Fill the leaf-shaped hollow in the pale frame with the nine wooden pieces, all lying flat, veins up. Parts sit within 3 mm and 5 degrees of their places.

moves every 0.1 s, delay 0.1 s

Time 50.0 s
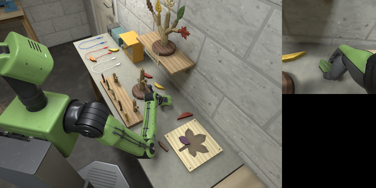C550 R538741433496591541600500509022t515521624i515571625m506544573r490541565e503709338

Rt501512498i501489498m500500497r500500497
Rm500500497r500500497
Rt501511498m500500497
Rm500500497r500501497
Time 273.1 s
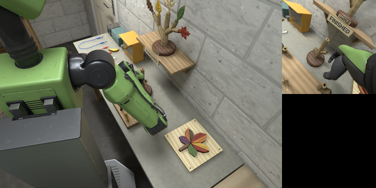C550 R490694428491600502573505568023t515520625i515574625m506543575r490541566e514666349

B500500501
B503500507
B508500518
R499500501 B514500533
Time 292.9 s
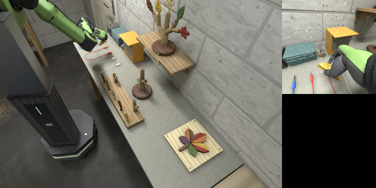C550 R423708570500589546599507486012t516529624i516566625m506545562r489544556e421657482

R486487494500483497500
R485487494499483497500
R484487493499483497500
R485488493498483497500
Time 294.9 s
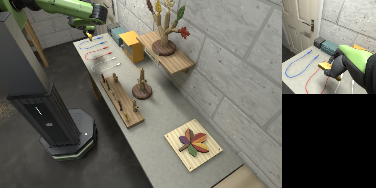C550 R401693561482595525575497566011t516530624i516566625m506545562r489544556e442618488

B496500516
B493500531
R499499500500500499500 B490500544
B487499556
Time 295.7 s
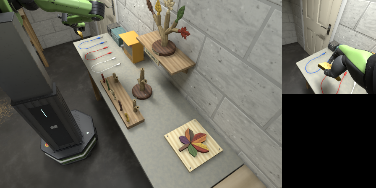C550 R377693570477595520556496582011t516530624i516566625m506545562r489544556e436621505

R499500500500500500500 B482499578
B483499575
R500499500 B484499569
B486499561
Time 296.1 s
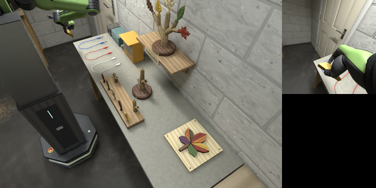C550 R355693573473595515537496593011t516530624i516566625m506545562r489544556e427622523

B488499549
B491500537
B494500523
R501500500 B497500510
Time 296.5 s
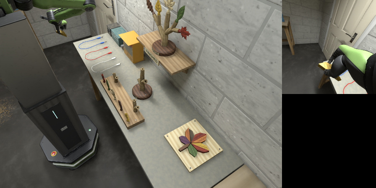C550 R342693572471595511524496597011t516530624i516566625m506545562r489544556e419621534

B494500502
B484500499
B470500499
B458500500
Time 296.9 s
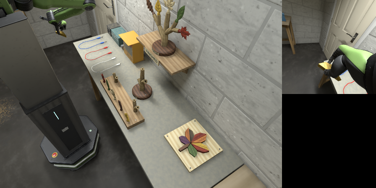C550 R343693570471595510523497597011t516530624i516566625m506545562r489544556e419620534

B448500500
Rt500512497 B441500500
B436500500
B433500500
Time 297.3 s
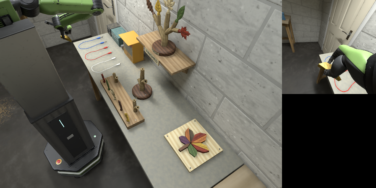C550 R358693552471595510523496597011t515530624i516566625m506545562r489544556e433620519

B432500500
B435500499
B440500499
B448500500
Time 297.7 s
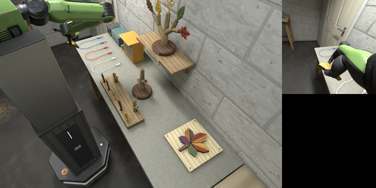C550 R377693531471595511523496597011t515530624i516566625m506545562r489544556e451620498

B457500500
R498501502 B468500500
B481500500
B493500499
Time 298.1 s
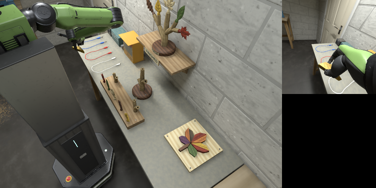C550 R388693519471595511523496597011t515530624i516566625m506545562r489544556e463620484

B498500492
B498500482
B497500469
R503499497 B495500458
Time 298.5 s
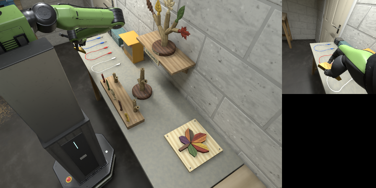C550 R392693518472595511526497596011t515530624i516566625m506545562r489544556e466620480

R503499497500501500500 B494500447
B492500438
B492500431
B491501426
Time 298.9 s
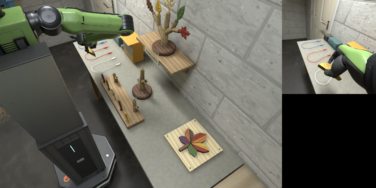C550 R413693511474595516542497591011t515530624i516566625m506545562r489544556e479620464

B490501421
B489501418
R501499499 B490501418
B490501419
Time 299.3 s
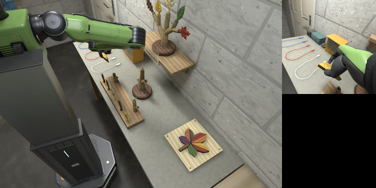C550 R440693496478595521562497579011t515530624i516566625m506545562r489544556e493620436

B490501422
B491501427
B492501434
R499500500 B493500442
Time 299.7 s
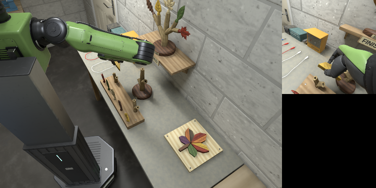C550 R463693476483595526577497563011t515530624i516566625m506545562r489544556e501619405

B494500451
R499500501500500500500 B495500461
B496500473
R499500501t502511497i501490498 B498500485
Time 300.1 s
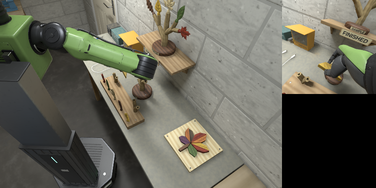C550 R473693461487595528585497552011t515530624i516566625m506545562r489544556e502619384

hold
hold
hold
hold
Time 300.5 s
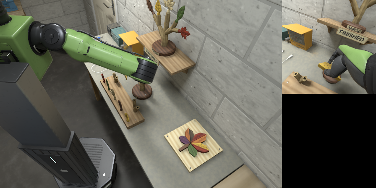C550 R475693459487595528586497551011t516530624i515567626m506545562r489544556e502620379

hold
R501500495498500498500
R502501490496500497500
R504503484494500495500
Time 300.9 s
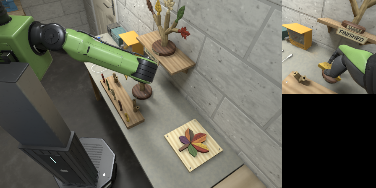C550 R475693458489596526586496551011t516530624i515567626m506545562r489544556e502620380

R506505480492500493500
R510506475490500491500
R514506470488501489500
R519507469487502488500
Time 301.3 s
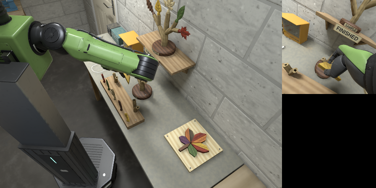C550 R478695449499599514585494552011t516530624i515567626m506545562r489544556e503617380

R524509471487502488500
R529510473488502488500
R533512475489503489500
R535514478491504490500
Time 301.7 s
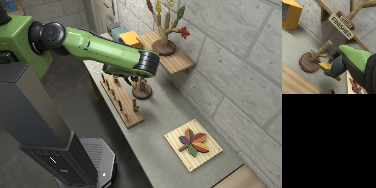C550 R489699436515599496585489551011t516530624i515567626m506545562r489544556e504614382

R536514480492504491500
R537515481494504492500
R539516483495504493500
R540516486496504495500
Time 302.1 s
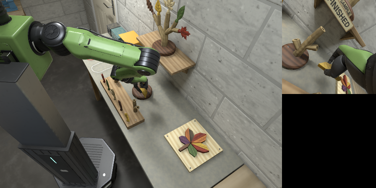C550 R505705427526595485587484547011t516530624i515567626m506545562r489544556e505611382

R540516488498504496500
R540516488499504497500
R539516488500504498500
R539515487500504500500
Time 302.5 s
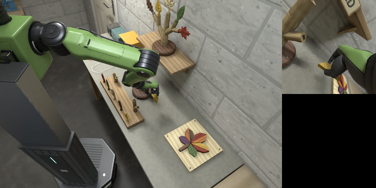C550 R522712421530593480588481543011t516530624i515567626m506545562r489544556e504612381

R539514485501504500500
R540513483502504501500
R540511483503503502500
R539510483503503503500
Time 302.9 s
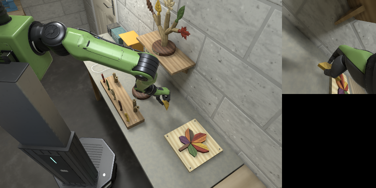C550 R538718414528594480591481537011t516530624i515567626m506545562r489544556e503614378

R537509482504504503500
R534507482504504503500
R532504481504503504500
R530502481505503504500t500511497i501489497
